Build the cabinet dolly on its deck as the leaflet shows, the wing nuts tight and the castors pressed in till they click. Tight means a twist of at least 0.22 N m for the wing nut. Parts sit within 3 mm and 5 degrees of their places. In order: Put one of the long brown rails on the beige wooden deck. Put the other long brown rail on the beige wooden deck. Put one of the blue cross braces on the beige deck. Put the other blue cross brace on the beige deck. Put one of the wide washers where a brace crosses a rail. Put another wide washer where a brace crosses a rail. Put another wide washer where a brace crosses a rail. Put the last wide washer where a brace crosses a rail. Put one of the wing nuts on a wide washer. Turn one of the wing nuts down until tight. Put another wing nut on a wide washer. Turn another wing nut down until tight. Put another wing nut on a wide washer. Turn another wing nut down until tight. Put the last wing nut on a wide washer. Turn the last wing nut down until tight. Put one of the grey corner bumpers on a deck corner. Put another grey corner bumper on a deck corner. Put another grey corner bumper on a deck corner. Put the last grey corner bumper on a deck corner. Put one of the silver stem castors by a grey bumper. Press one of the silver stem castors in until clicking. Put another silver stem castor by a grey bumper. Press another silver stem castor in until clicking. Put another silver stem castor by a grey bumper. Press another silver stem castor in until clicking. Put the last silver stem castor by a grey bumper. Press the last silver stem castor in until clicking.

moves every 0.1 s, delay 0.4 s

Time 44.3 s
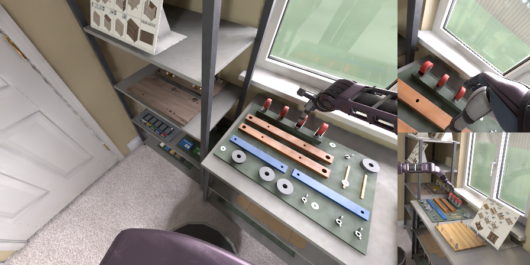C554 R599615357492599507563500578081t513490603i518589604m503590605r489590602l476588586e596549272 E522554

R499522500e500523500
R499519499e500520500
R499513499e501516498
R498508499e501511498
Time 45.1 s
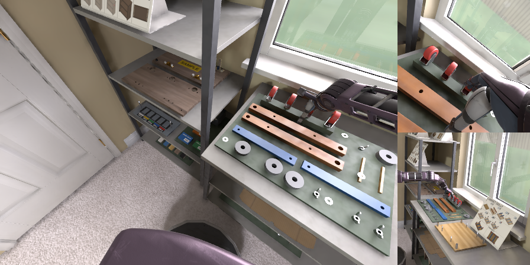C554 R599613356492599507563500578081t513490603i518589604m503590605r489590602l476588586e596547271 E522554

hold
E497500
E479497
E449493
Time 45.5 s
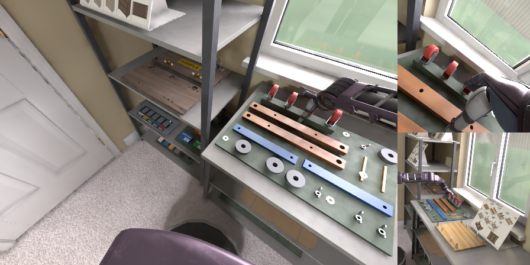C554 R599613357492599507563500578081t513490603i518589604m503590605r489590602l476588586e596547272 E522554

E415489
E391486
E385485
E398486
E429490
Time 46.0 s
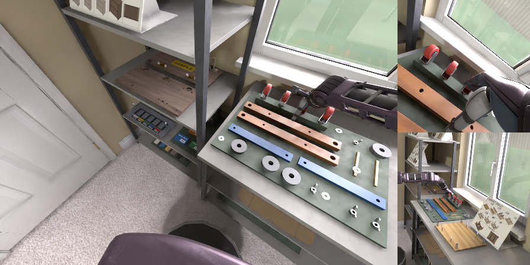C553 R585614367491599506554500584081t513490603i518589604m503590605r489590602l476588586e592547282 E516553

hold
hold
hold
hold
